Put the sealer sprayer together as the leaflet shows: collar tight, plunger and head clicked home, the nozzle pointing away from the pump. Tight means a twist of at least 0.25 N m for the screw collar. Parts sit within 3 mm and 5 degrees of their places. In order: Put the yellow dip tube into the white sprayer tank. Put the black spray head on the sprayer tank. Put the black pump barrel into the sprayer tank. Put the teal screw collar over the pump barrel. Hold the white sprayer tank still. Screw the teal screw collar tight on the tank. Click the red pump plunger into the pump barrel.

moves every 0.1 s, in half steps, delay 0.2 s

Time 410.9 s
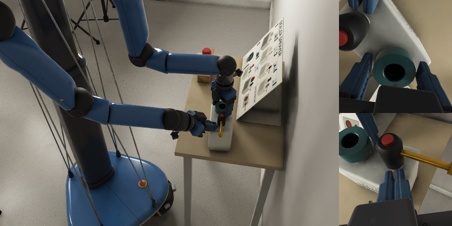C548 R533791495574560531539500408005e417724471 L542789515499600500430500571068e466732537

L501500498500396500500
L503502499500396500500
L503502499500398500500
L503502499499398502500
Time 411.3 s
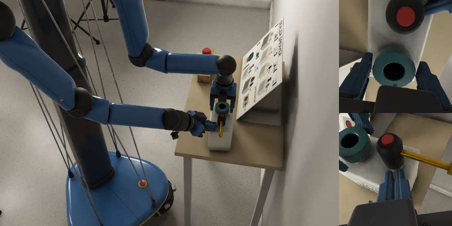C548 R533791495574560531539500408005e417724471 L542789515500600500400500499068e465732537

L503500499499396502500
L502500501502396501500
L502502501502396501500
L503502499500396500500
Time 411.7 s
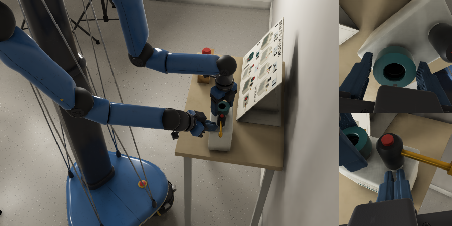C548 R533791495574560531539500408005e417724471 L542789515500600500430500428068e465732537

L503502499500396500500
L502502501500398500500
L502500501500396500500
L502500501500396500500
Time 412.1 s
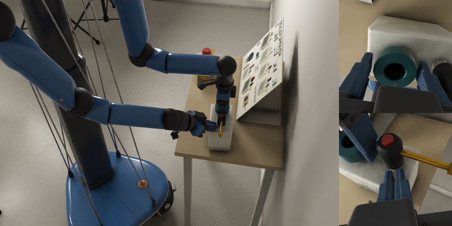C548 R533791495574560531539500408005e417724471 L542789515500600500502500400068e465732537

L503502499500396500500
L503502499500396500500
L502500501500396500500
L502500501500396500500
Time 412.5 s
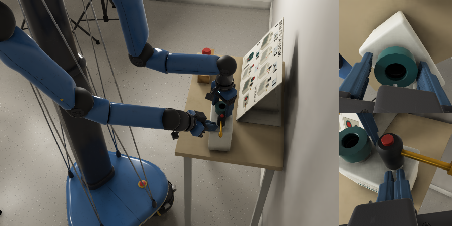C548 R533791495574560531539500408005e417724471 L542789515500600500573500432068e465732537

L502502501500398500500
L503502499500398500500
L503500499500396500500
L501500498500396500500
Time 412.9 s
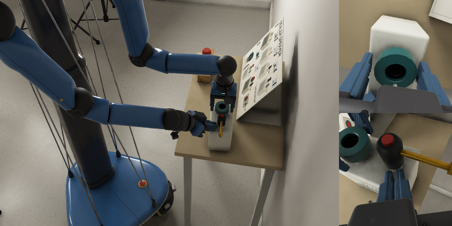C548 R533791495574560531539500408005e417724471 L542789515500600500599500514068e465732537

L500500500500404500500
L502500501500440500500
hold
L503502499500498500500
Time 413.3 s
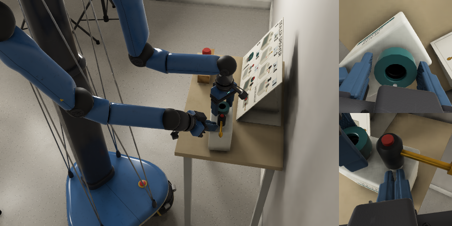C548 R533791495574560531539500408005e417724471 L542789515500600500572500570068e465732537

L503502499500500500460
L503502499500500500460
L502502501500500500460
hold
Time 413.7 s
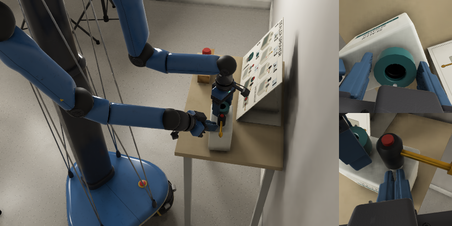C548 R533791495574560531539500408005e417724471 L542789515500600500569500572068e465732537

L503500499500500500460
L501500498500500500490
L503500499500500500490
L503500499500500500490
hold
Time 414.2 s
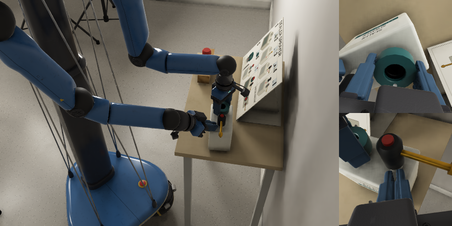C548 R533791495574560531539499408005e417724471 L542789515500600500569500572057e465732537

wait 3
L502504501500516500500
L502506501500538500500
L502506501500568500500
L502506501500596500500
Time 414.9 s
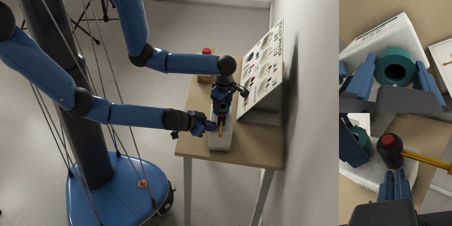C548 R533791495574560531539500408005e417724471 L542789515500600500582500557057e465732537

L502506501500608500500
L500506500500610500500
L500506500500610500500
L500504500500610500500
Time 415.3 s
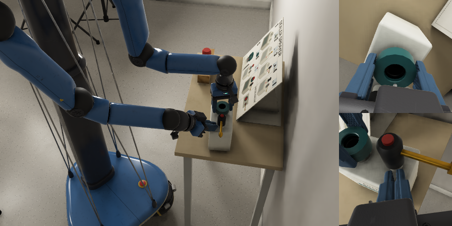C548 R533791495574560531539500408005e417724471 L542789515500600500599500490057e465732537

L500504500500610500500
L500504500500610500500
L500504500500610500500
L500504500500610500500
